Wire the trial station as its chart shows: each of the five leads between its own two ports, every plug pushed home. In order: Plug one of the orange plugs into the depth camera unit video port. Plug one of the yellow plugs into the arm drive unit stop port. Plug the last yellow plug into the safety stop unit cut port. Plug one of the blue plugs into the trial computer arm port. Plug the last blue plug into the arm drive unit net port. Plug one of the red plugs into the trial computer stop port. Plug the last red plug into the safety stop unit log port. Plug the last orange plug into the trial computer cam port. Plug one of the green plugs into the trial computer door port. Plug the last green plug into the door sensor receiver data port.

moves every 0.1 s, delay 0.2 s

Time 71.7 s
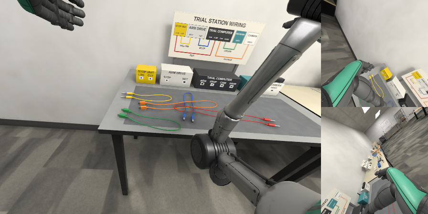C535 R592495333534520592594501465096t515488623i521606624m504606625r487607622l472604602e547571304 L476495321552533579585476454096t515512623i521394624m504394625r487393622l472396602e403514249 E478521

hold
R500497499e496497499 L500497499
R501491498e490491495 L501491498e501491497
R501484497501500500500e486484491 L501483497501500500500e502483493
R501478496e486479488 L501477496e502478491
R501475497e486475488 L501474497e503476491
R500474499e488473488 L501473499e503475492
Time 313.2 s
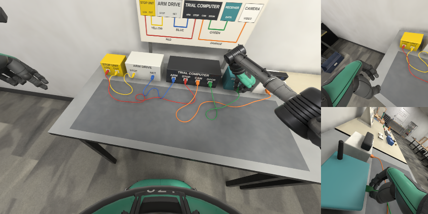C553 R608620370505599511590500457008t513533625i524557627m507555626r490543556l478542551e590560292 L403572331532595504569479430020t515471624i524436626m506436625r490460566l479461560e375522231 E500549

R500499503
Rt505525491i497486495
Rt505527490i496485494m499487494
Rt506530489i496483494m499486493
Rt506531487i496483493
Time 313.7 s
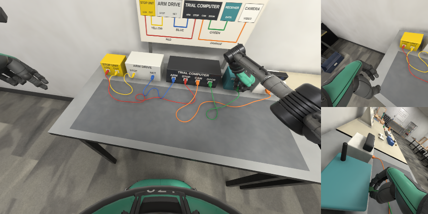C553 R608620372505599511590500457008t512533625i525557627m506556626r490543556l478542551e587559294 L403572331532595504569479430020t515471624i524436626m506436625r490460566l479461560e375522231 E500549

hold
R499500503
R498500506
R497499507
R496498509
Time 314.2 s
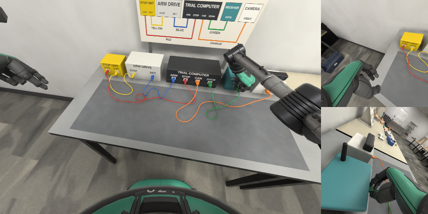C553 R608620372505599510590500457007t512534625i526557627m507556626r490543556l478542551e587559294 L403572331532595504569479430020t515471624i524436626m506436625r490460566l479461560e375522231 E500549

R495499512
R495499514
R495499515
R496499516
R497499516
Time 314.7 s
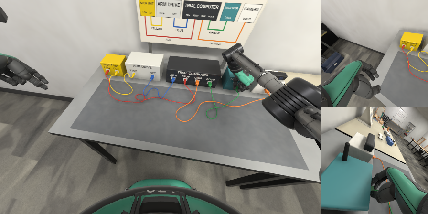C553 R608620374506599509590499455007t511536624i526558627m506557627r490543556l478542551e582558298 L403572331532595504569479430020t515471624i524436626m506436625r490460566l479461560e375522232 E500549

hold
Rt508527489i494481493m500482492
hold
hold
R497497513
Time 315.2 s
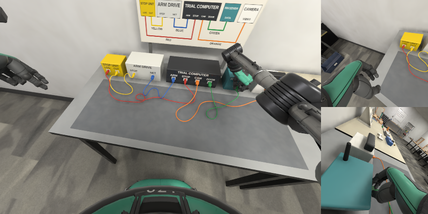C553 R608620375506600508589498455007t510537624i526559627m505559627r490543556l478542551e578556300 L403572331532594504569479430020t515471624i524436626m506436625r490460566l479461560e375522232 E500549

R496496512
R496498512
R495501511
R496503509
R497504509
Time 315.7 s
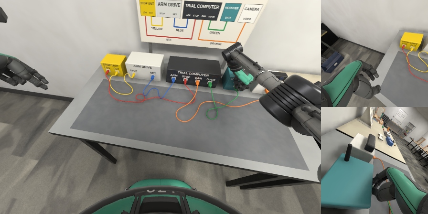C553 R607619375506599509589499455000t512545622i525561628m506559628r490543556l478542551e580557299 L403572331532595504569479430020t515471624i524436626m506436625r490460566l479461560e374522231 E500549

R499503509
R499501508
R498500508
R496500508
hold
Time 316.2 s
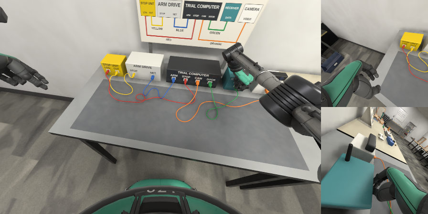C553 R608620375505599509590499456000t512545622i525561628m506559628r490543556l478542551e581557298 L403572331532595504569479430020t515471624i524436626m506436625r490460566l479461560e375522231 E500549

hold
R499501503
R501501499
R501501497
R500501497
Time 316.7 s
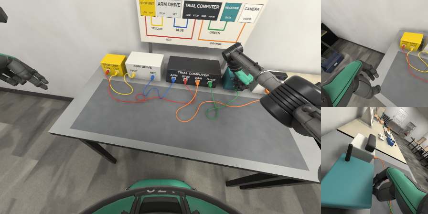C553 R608620375505599510590500456000t512545622i525560628m507558628r490543556l478542551e582557298 L403572331532595504569479430020t515471624i524436626m506436625r490460566l479461560e375522231 E500549

hold
hold
hold
Rt504520490m498491494
Rt503512494i499494496m499497496r500499502l500499501
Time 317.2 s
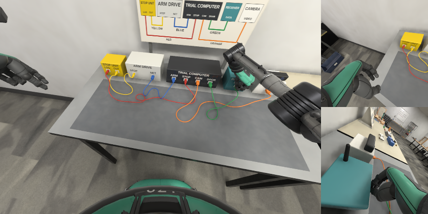C553 R608619373505599511590500457000t514543623i523553626m507551625r490543556l478542551e586559295 L403572331532595504569479430020t515471624i524436626m506436625r490460566l479461560e375522231 E500549

Rt502494500i500507499m500511500r500499503l501499503
Rt501482502i501516500m501516501r500498508l501498507
Rt501479502i501516500m500514501r500499505l500499505
Rt500479502i500514501m500511501l500499502
Rt500491500i500505500r500500502l500500502
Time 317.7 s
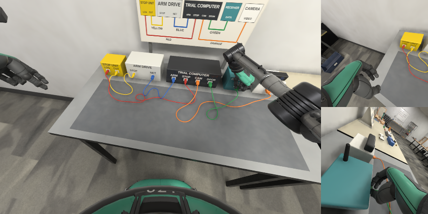C553 R608620373505599511590500457014t515534624i524563625m506562625r490541562l479540556e586559294 L403572331532595504569479430020t515471624i524436626m506436625r490460566l479461560e375522231 E500549

Rt500499500i499501500
Rt500503500i500499500r500500502
Ri500499500r500500502l500500501
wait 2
R500494498
R499487495
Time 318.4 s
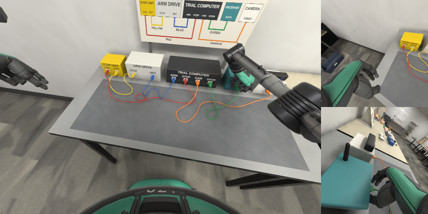C553 R608620373505599511590500457032t515523625i524571625m506570625r490541566l478539559e586559294 L403572331532595504569479430020t515471624i524436626m506436625r490460566l479461560e375522231 E500549

R498480490e521497491
R498476485500499501500
R500472476502496503500
R502470467504492505500
R508470458506487508500
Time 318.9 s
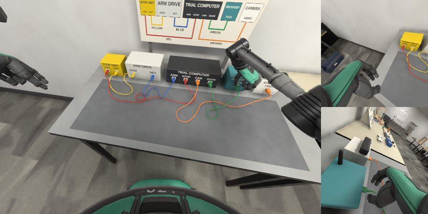C553 R607612369505599511590500457032t515523625i524571625m506570625r490541566l478539559e594558290 L403572330533594504569479430020t515471624i524436626m506436625r490460566l479461560e375522230 E500549

R512472452507482512500
R514472448507479514500e555468427
R515472447506479515500e547448423
R514472448505480515500
R511473450503482514500
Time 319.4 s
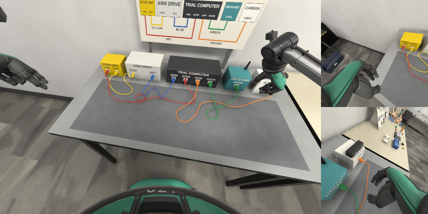C553 R610597347485596522597519483032t515523625i524571625m506570625r490541566l478539559e622552261 L403572331533594504569479430020t515471624i524436626m506436625r490460566l479461560e375522230 E500549

R509476458502486511500
R508481467501490509500
R507487477500493506500
R505492487500496504500
R502497494
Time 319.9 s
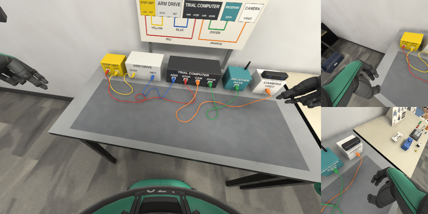C553 R615584323459589520591539512032t515523625i524571625m506570625r490541566l478539559e630517228 L403572331533594504569479430020t515471624i524436626m506436625r490460566l479461560e375522231 E500549

hold
hold
hold
hold
hold
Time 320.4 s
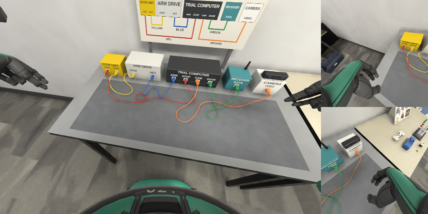C553 R616582319455588519589542515032t515523625i524571625m506570625r490541566l478539559e628513223 L403572330532595504569479430020t515471624i524436626m506436625r490460566l479461560e375522231 E500549

hold
hold
hold
hold
hold
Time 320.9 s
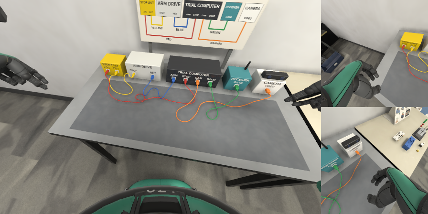C553 R616582319455588518589542515032t515523625i524571625m506570625r490541566l478539559e628513223 L403572331532595504569479430020t515471624i524436626m506436625r490460566l479461560e375522231 E500549

done
